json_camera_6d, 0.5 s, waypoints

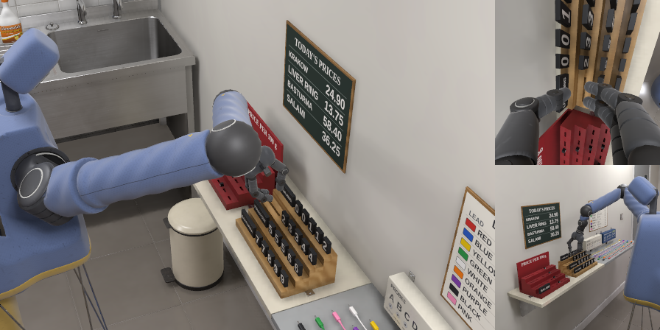R 77 76 2081, 37 65 66, -84 54 -6, 22, tips 0 -23 177, 15 21 178, -15 21 178. Base. Camera 1449, 1 -82 -58
{"arm": {"position": [0.077, 0.076, 2.081], "rotation": [0.390, 0.533, -0.751, -0.841, 0.538, -0.055], "gripper": 0.022, "thumb": [0.000, -0.023, 0.177], "index": [0.015, 0.021, 0.178], "middle": [-0.015, 0.021, 0.178]}, "base": [0.000, 0.000, 0.000]}

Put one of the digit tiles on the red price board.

{"arm": {"position": [0.131, 0.136, 2.023], "rotation": [0.382, 0.526, -0.760, -0.844, 0.534, -0.055], "gripper": 0.023, "thumb": [0.000, -0.023, 0.177], "index": [0.015, 0.022, 0.178], "middle": [-0.015, 0.021, 0.178]}, "base": [0.000, 0.000, 0.000]}
